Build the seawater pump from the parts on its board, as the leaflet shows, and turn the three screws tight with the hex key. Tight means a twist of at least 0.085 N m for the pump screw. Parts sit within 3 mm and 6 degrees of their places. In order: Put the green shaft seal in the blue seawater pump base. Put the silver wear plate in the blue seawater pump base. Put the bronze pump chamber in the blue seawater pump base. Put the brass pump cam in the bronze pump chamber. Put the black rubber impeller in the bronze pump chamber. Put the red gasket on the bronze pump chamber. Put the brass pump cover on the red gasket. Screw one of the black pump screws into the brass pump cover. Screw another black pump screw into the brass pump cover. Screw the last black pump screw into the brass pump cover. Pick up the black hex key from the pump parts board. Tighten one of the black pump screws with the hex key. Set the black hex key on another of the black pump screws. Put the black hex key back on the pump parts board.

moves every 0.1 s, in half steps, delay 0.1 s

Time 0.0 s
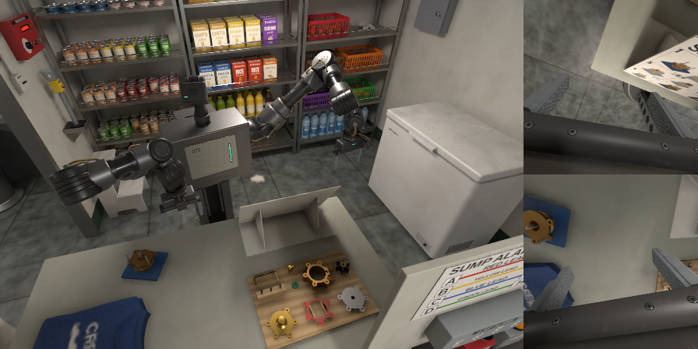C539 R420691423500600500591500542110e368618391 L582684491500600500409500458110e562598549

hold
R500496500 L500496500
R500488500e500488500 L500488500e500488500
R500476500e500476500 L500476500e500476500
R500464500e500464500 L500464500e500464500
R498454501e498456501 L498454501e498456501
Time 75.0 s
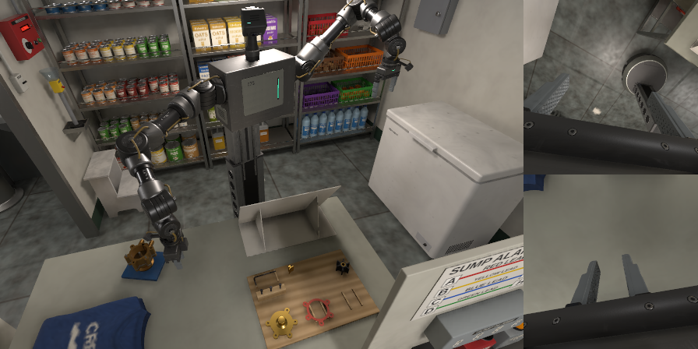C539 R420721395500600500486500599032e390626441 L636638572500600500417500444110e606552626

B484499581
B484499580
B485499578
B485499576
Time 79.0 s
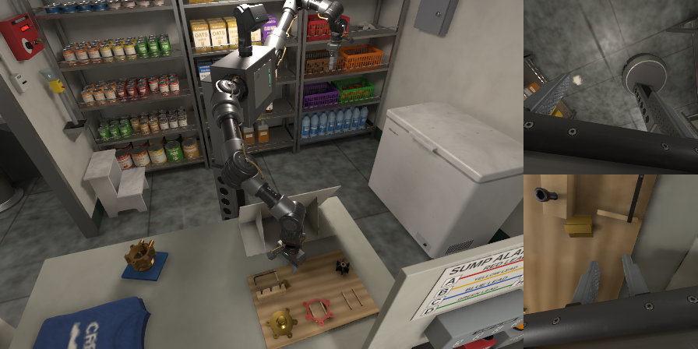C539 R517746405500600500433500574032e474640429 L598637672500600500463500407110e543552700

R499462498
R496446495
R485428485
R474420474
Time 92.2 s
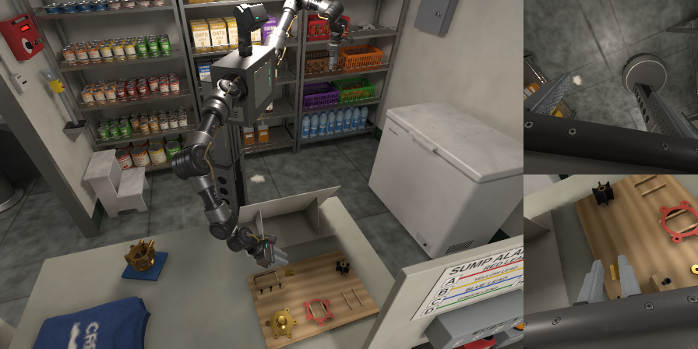C539 R513729403577564507508500400022e438631427 L598637672500600500463500407110e543552700

R500498500499498494500
R500500500
hold
hold
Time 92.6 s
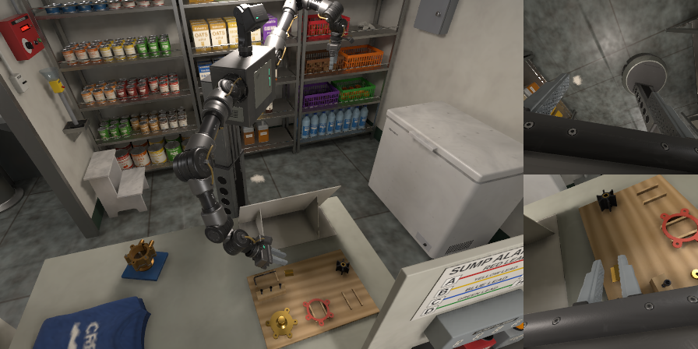C539 R513729403579560508510500400022e438632428 L598637672500600500463500407110e543552700

hold
R503508501
R506518499
R512536502
R515552500
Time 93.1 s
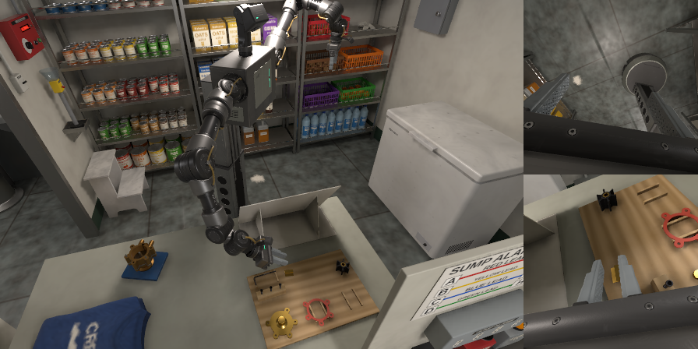C539 R513730404579560508510500400022e439634428 L598637672500600500463500407110e543552700

R518564501
R516566502
R512556502e536564517
R504540500
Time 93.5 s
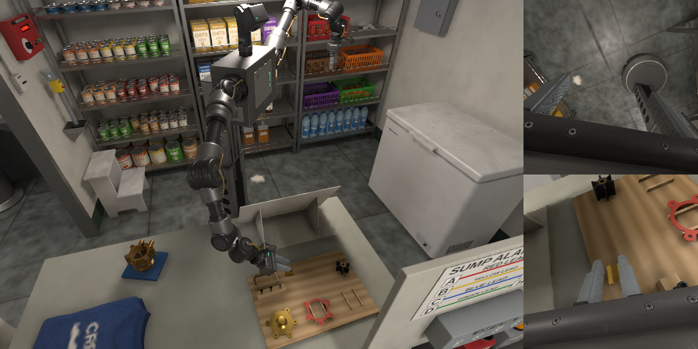C539 R517743404579560508510500400022e448648431 L598637672500600500463500407110e543552700

R502526499
R498520501
hold
R500504500
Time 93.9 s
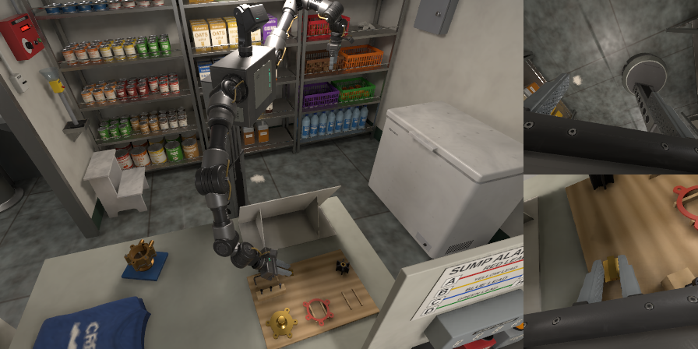C539 R517749404579560508510500400022e450654433 L598637672500600500463500407110e543552700

hold
hold
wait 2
R497500497499502498478
hold
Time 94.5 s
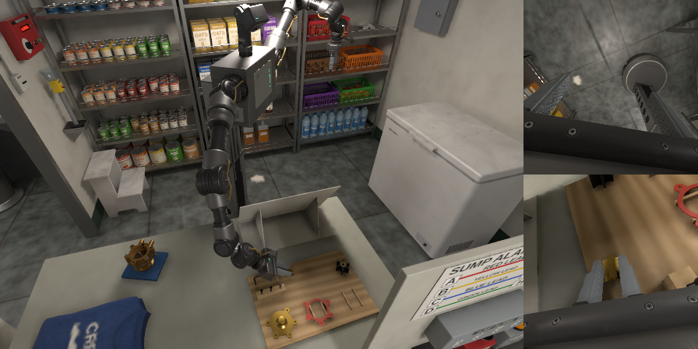C539 R517749404579560507510500400022e450654433 L598637672500600500463500407110e543552700

R499500498500500500500
hold
hold
hold
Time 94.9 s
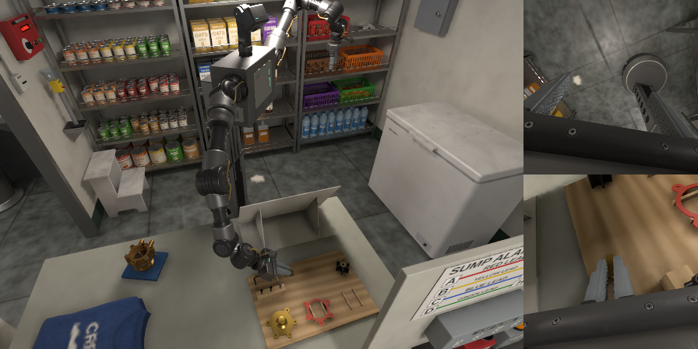C539 R517749403580560507509500400010e450654433 L598637672500600500463500407110e543552700

R501498502
R501492502
R500482500
R500470500
R501458502
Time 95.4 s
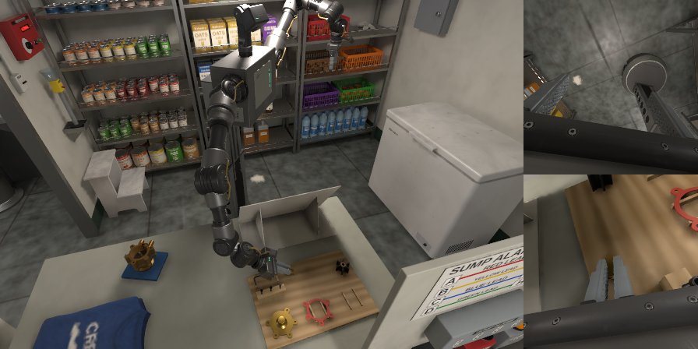C539 R517747403579560507509499400010e450652432 L598637672500600500463500407110e543552700

R500436500
R499420498503500501500
R500436500512508503500
R501464502524514505500
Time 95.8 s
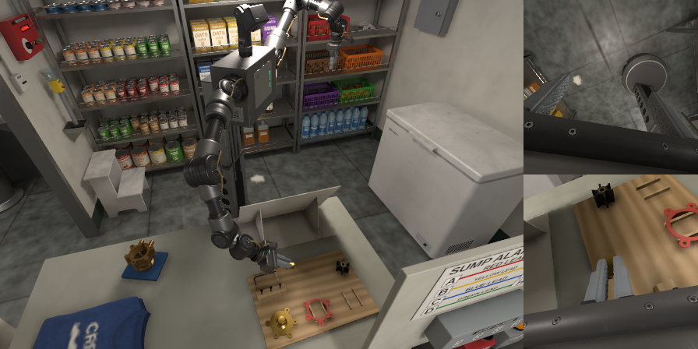C539 R517734403579561507508501400010e445639428 L598637672500600500463500407110e543552700

R501486502532520508500
R502494499533522510500
R502498499533522510500
R502498499533522510500
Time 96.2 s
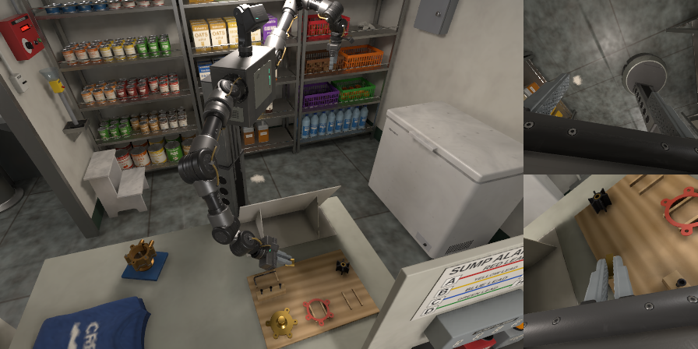C539 R517731403577564509492524403010e442633427 L598637672500600500463500407110e543552700

R501498502533522510500
R501500502531522511500
R503502501531522511500
R503502501533522510500
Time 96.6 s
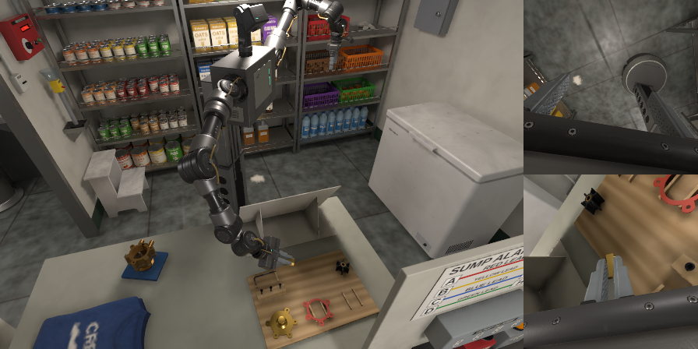C539 R518731403574566512475543413010e442633427 L598637672500600500463500407110e543552700

R503502501533522510500
R502500499532524508500
R503500501530524509500
R501502502531524511500
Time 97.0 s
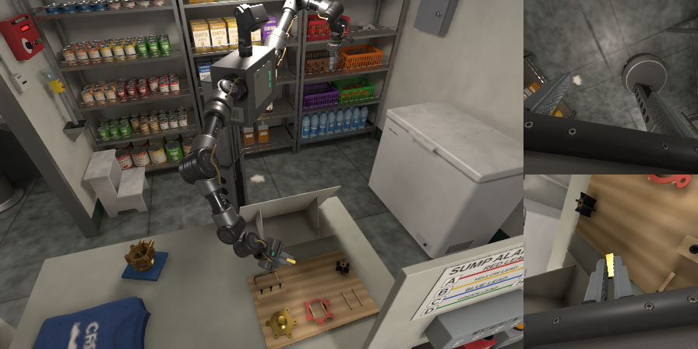C539 R518731403572568515461558428010e443633427 L598637672500600500463500407110e543552700

R503502501530524513500
R502502499530524513500
R502500499528524514500
R502502499528526514500
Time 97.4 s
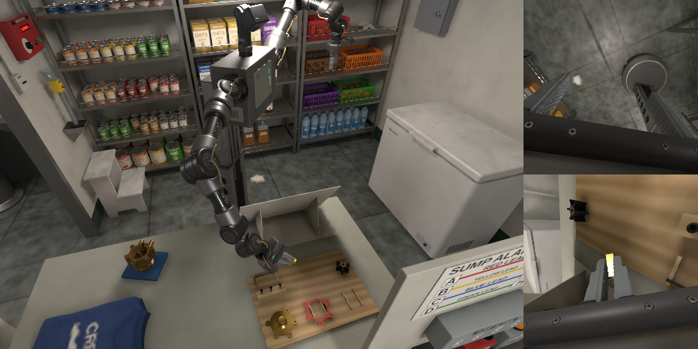C539 R519732404569570518445566449010e444633427 L598637672500600500463500407110e543552700

R503502501528526514500
R503502501529526511500
R503500501529524511500
R501500502530524513500
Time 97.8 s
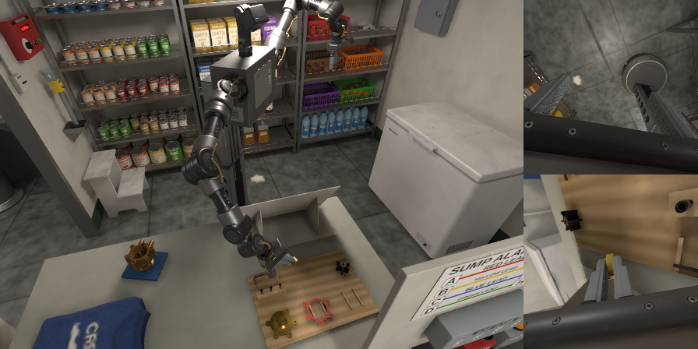C539 R519732404566573520432569474010e445633427 L598637672500600500463500407110e543552700

R503500501528524514500
R502502499528526514500
R502500499528526514500
R503500501528526514500
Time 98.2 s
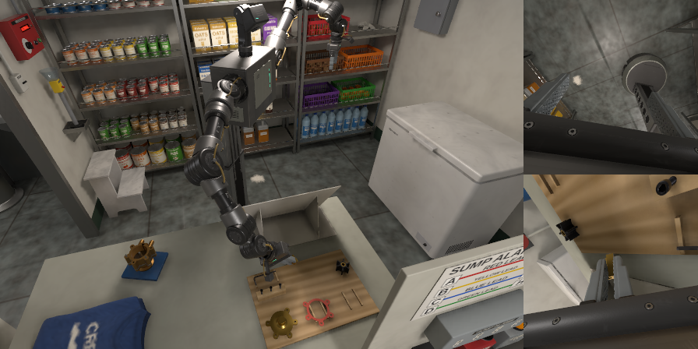C539 R519733404562575524423563503010e447634427 L598637672500600500463500407110e543552700

R503500501528526514500
R503502501526526515500e515496500
R503502501524526516500
R503500501524526516500
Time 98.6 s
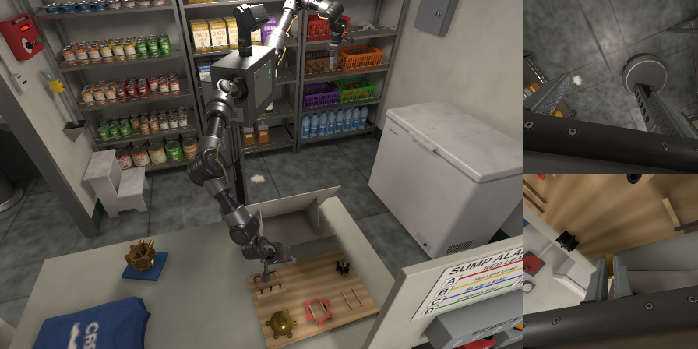C539 R520733404559576526420553528010e450634426 L598637672500600500463500407110e543552700

R500502500524528516500
R500502500522528516500
R502502499523528518500
R503502501525526517500
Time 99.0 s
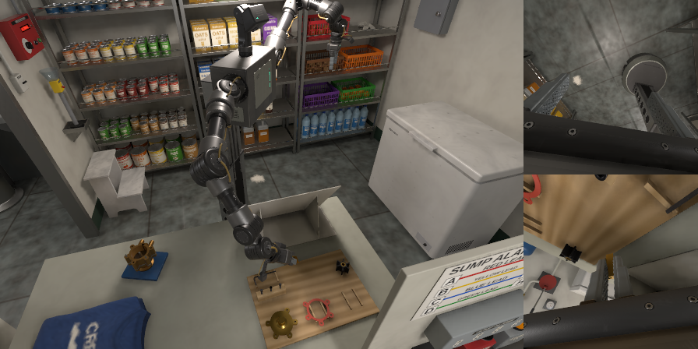C539 R520733404556578528423537552010e452635426 L598637672500600500463500407110e543552700

R503502501525528517500
R503504501524528516500
R500504500522528516500
R501506502524526516500
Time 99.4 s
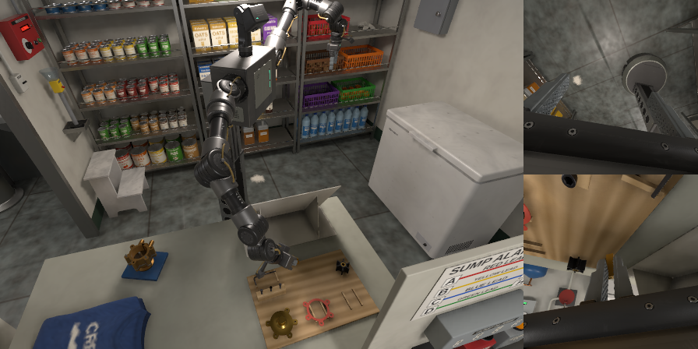C539 R521734404552579531431518570010e455636427 L598638672500600500463500407110e543552700

R501506502522524515500
R501508502519520514500
R501512502513514510500
R502518499507508506500
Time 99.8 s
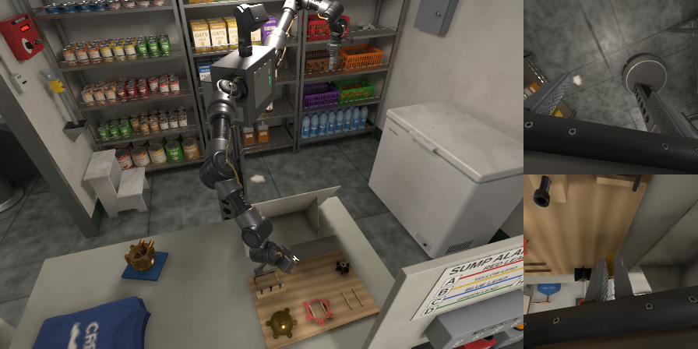C539 R521735404550580534441503580010e458638427 L598637672500600500463500407110e543552700

R502526499
R502532499
R500536500500502500500
R500536500
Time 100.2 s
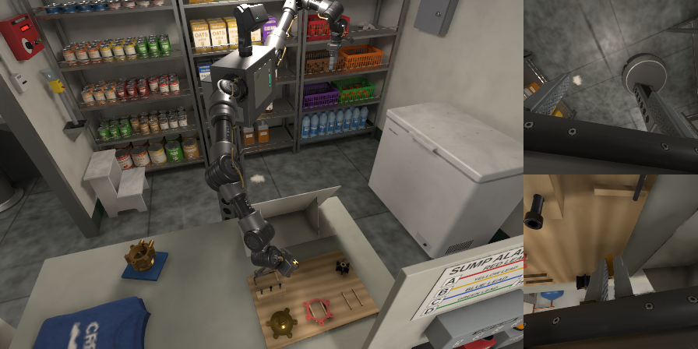C539 R521741404549580534442500582010e461642429 L598637672500600500463500407110e543552700

R498530501
R498524501
R500514500
hold
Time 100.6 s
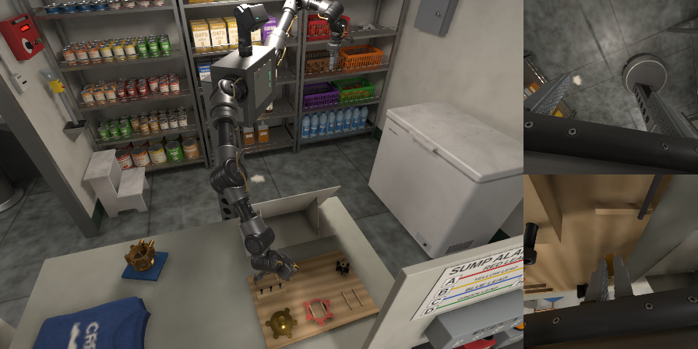C539 R521747404550580534443500582010e464648431 L598637672500600500463500407110e543552700

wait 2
R497500499
R497504499500498500500
R498508501
R501508502
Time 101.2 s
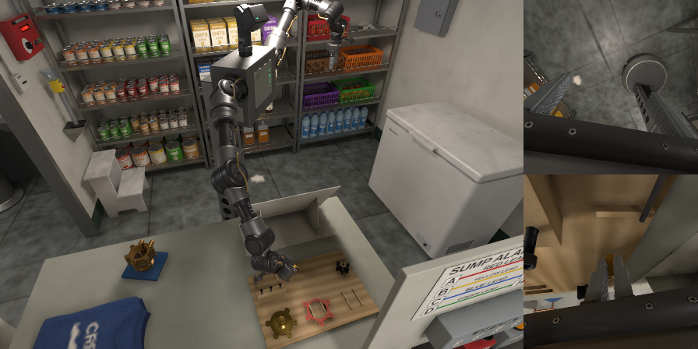C539 R521747404550580534443500582010e465649431 L598637672500600500463500407110e543552700

R500506500
R500506500
R500506500
R500500500
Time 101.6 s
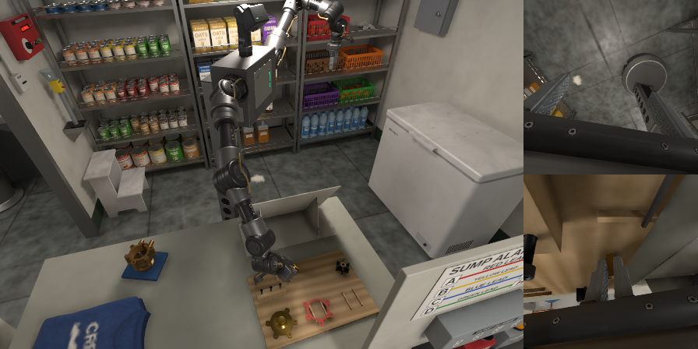C539 R521749404550580535442500582010e467651432 L598637672500600500463500407110e543552700

hold
hold
hold
hold
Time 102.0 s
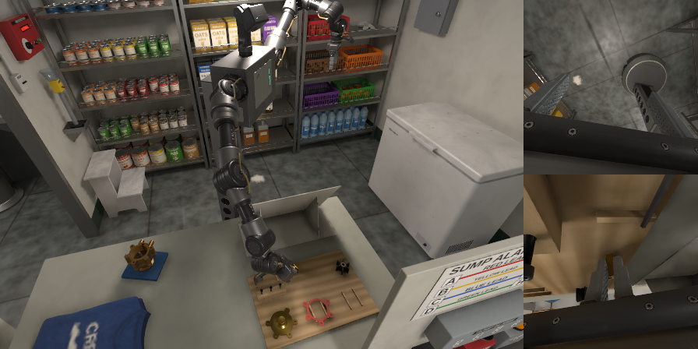C539 R521749404549580535442500582010e467650432 L598637672500600500463500407110e543552700

hold
R500500500500500500515
hold
hold
hold
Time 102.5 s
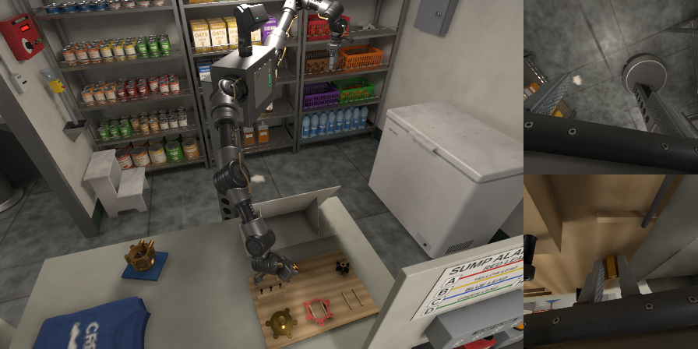C539 R521749404549580535442500582025e467651432 L598637672500600500463500407110e543552700

R500498500
R500490500
R500480500500500500508
R501462502
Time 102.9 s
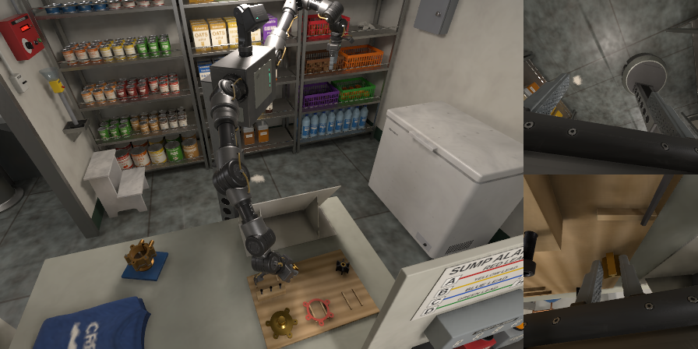C539 R521747404549580535442500582033e466649431 L598637672500600500463500407110e543552700

R501452502498496501500
R500458500489486500500
R499476503483476501500
R502490504479468502500
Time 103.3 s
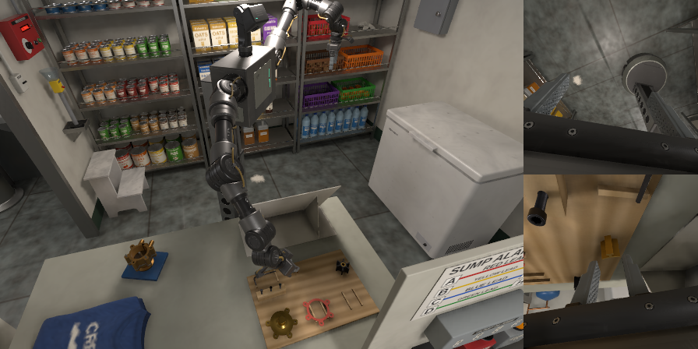C539 R521740404547581534438504578033e462642429 L598637672500600500463500407110e543552700

R502492504477466503500
R503492501477466503500
R500492500477466501500
R501494502477466501500
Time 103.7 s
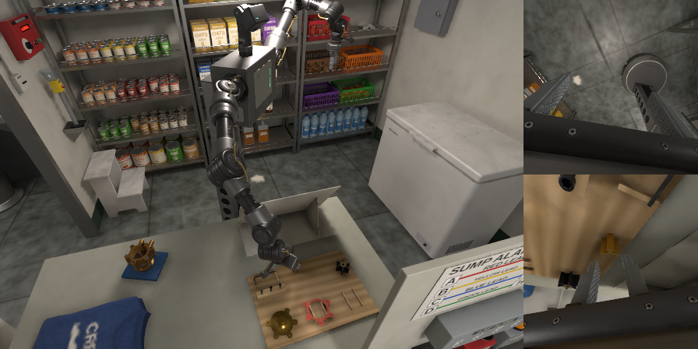C539 R521738404537588530420515558033e465635427 L598638672500600500463500407110e543552700

R499494503477466503500
R503492501477466503500
R504492500477466501500
R504492500477466501500
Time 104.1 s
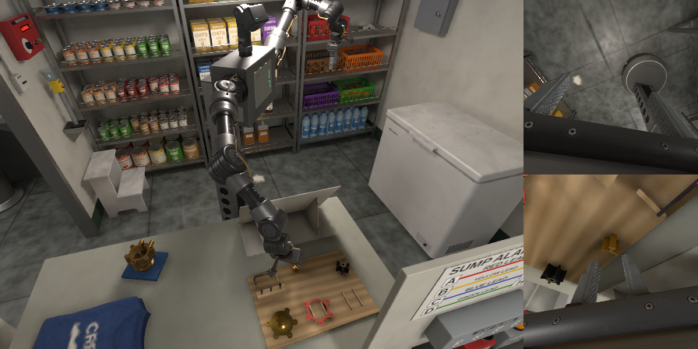C539 R522737405530593523408521534033e466631426 L598637672500600500463500407110e543552700

R503492501477466503500
R501492502483464505500
R499492503485464506500
R498494501486462508500
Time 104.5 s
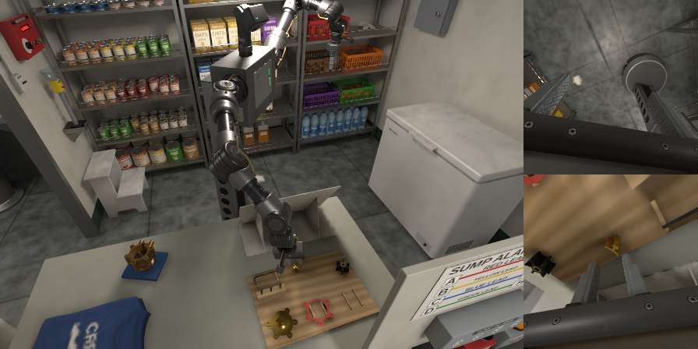C539 R522735405523596518403521511033e467628426 L598637672500600500463500407110e543552700

R500494500487464510500
R503494501487462510500
R501494502487462510500e522492506
R500492500486462508500
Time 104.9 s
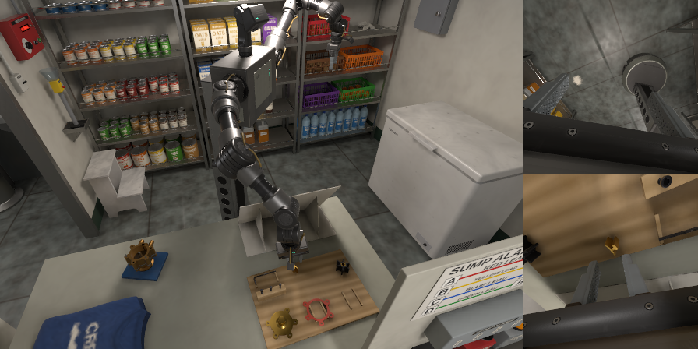C539 R522734405512598513403514480033e474625426 L598638672500600500463500407110e543552700

R500492500486464508500
R500492500486464508500
R501492502487464510500e517496504
R502492499488468507500e507504501
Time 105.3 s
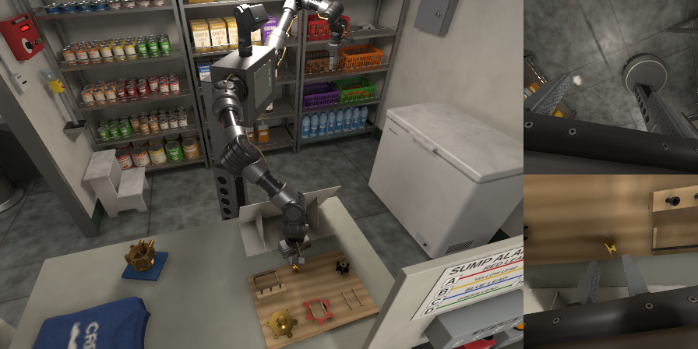C539 R522733405505600506409507458033e477624427 L598637672500600500463500407110e543552700

R502494499490474507500
R500498500493482505500
R500498500497488503500
hold
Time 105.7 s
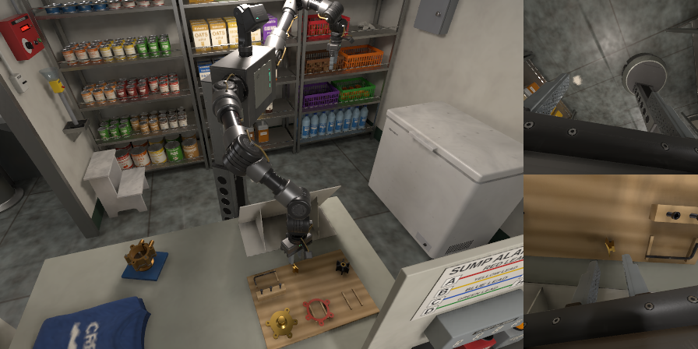C539 R522732405500600500418500443033e479624427 L598637672500600500463500407110e543552700

hold
hold
R500508500
R500520500
R501540502497500499500
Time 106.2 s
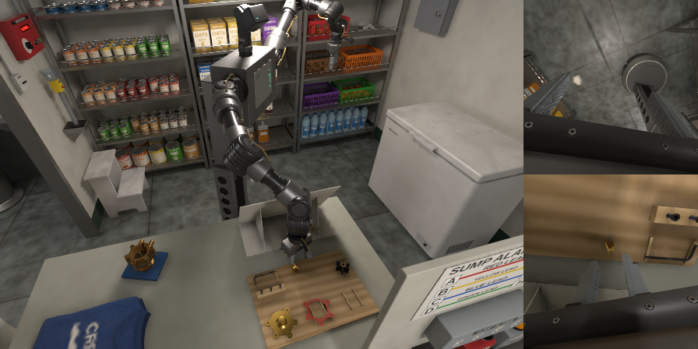C539 R522732405500600500418500443033e479624427 L598637672500600500463500407110e543552700

R501554502
R500554500
R499544498
R500532500
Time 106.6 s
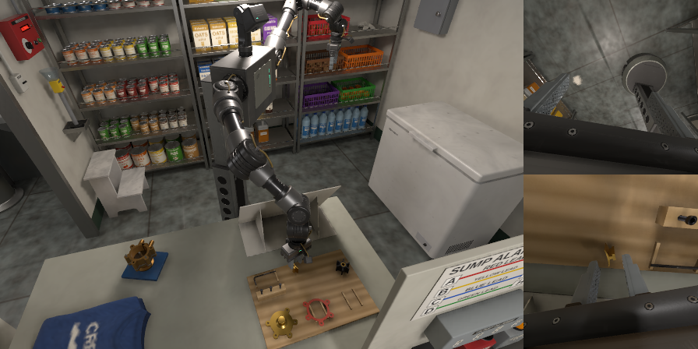C539 R522741405500600500418500443033e482630429 L598637672500600500463500407110e543552700

R500522500
R500512500
hold
hold
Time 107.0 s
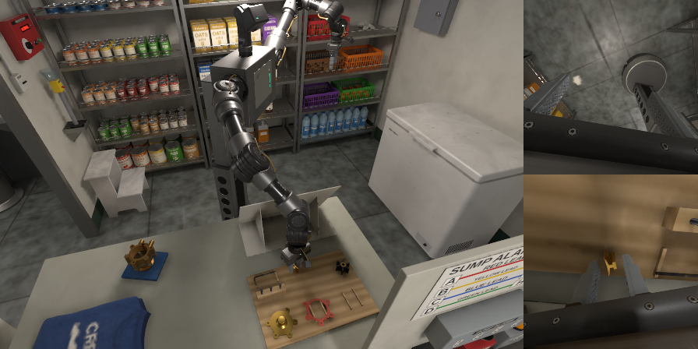C539 R522746405500600499418500443033e484634430 L598637672500600500463500407110e543552700

hold
R497498499
R497498499502500499468
hold
hold
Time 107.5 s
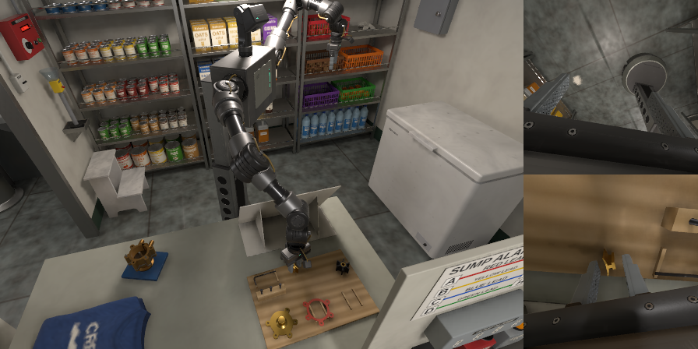C539 R522746405500600500418500443033e483634430 L598637672500600500463500407110e543552700

R500500500
hold
hold
hold
hold
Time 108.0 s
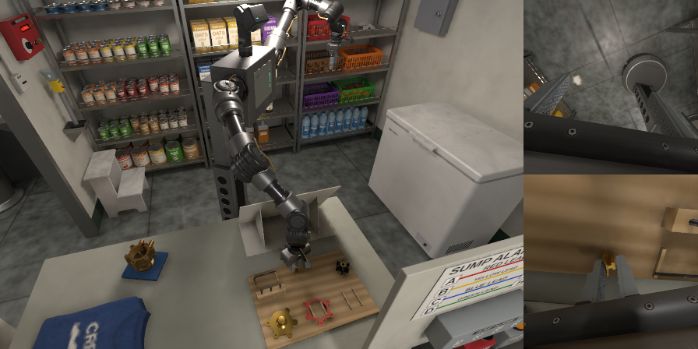C539 R522746405500600500418501443013e483634430 L598638672500600500463500407110e543552700

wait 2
R500498500
R500492500
R500482500
R500466500
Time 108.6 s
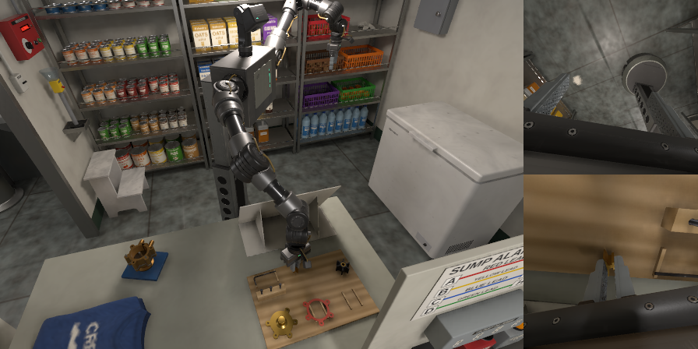C539 R522745405500600500418500443012e483633430 L598637672500600500463500407110e543552700

R498450501
R498428501
R496418502501504502500
R494436502501518502500
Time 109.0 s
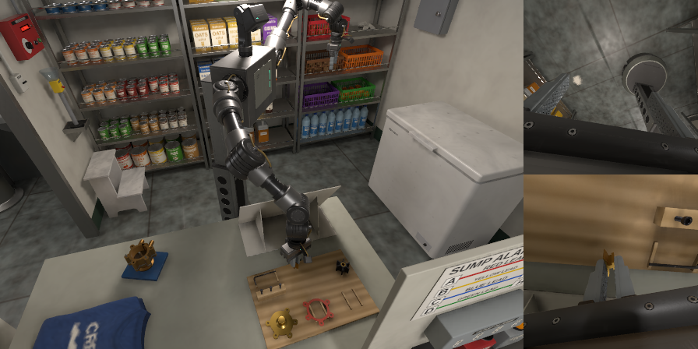C539 R522736405501600500418501443012e479627428 L598638672500600500463500407110e543552700

R493464503501530502500
R493482505500538500500
R493486505500540500500
R492486506500540500500e489488496
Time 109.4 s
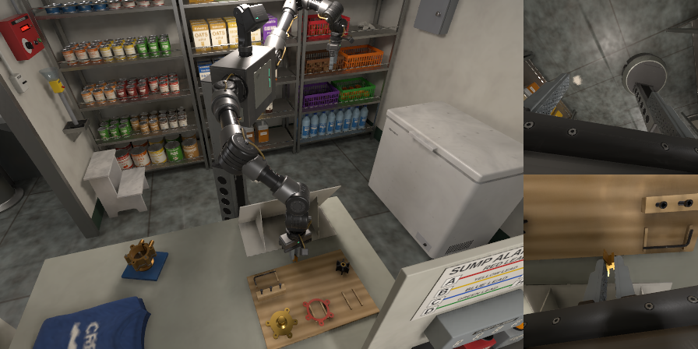C539 R521727405500600500409500458012e474622426 L598638672500600500463500407110e543552700

R490484507500538500500e487492495
R490482507500538500500e485490496
R490482507500540500500e481498495
R492482506500540500500e481496497
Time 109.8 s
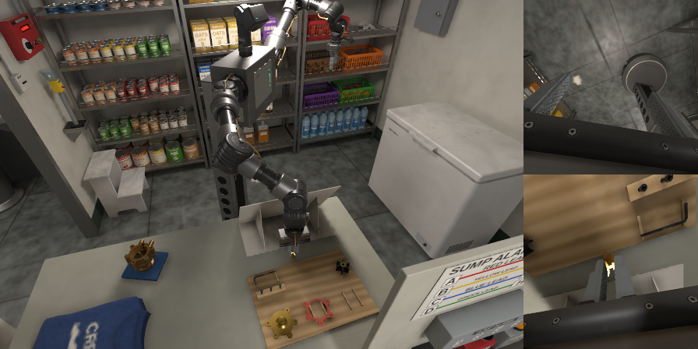C539 R519724407500600500401500484012e471620425 L598638672500600500463500407110e543552700

R489484505501540502500e484498498
R491484504503538501500e487492499
R493486505500538500500
R492486506500538500500
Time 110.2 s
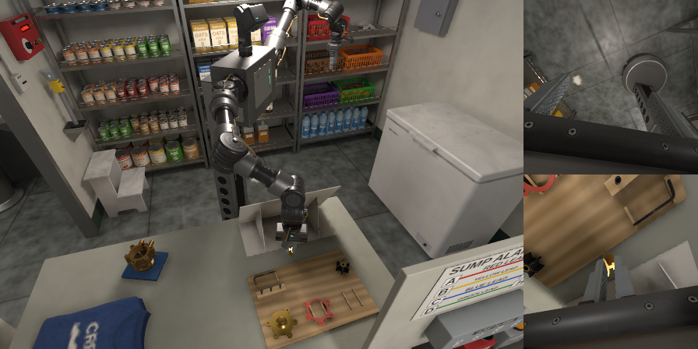C539 R517720408500600501401500515012e467619425 L598637672500600500463500407110e543552700

R492484506500540500500
R493484505500540500500
R493486505500538500500
R493486505500538500500
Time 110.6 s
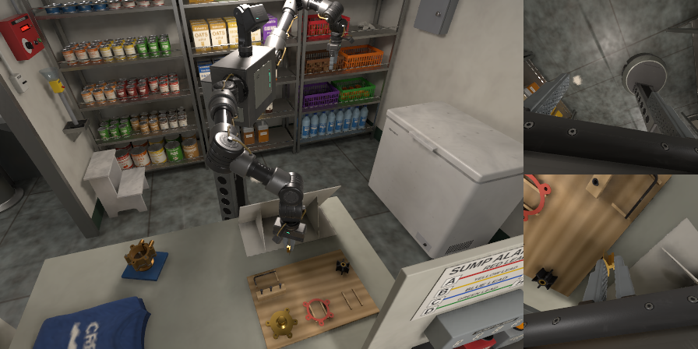C539 R516717409500600500408500538012e465619424 L598637672500600500463500407110e543552700

R491486504500538500500
R493486505500532500500
R495488504500526500500
R494492502500518500500
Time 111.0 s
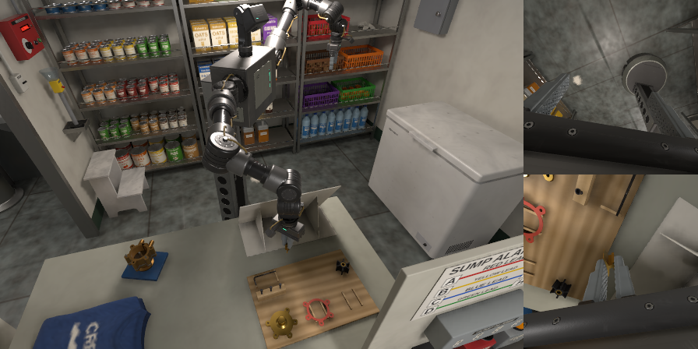C539 R514714410500600500422500562012e461618424 L598637672500600500463500407110e543552700

R496496502500512500500
hold
hold
hold
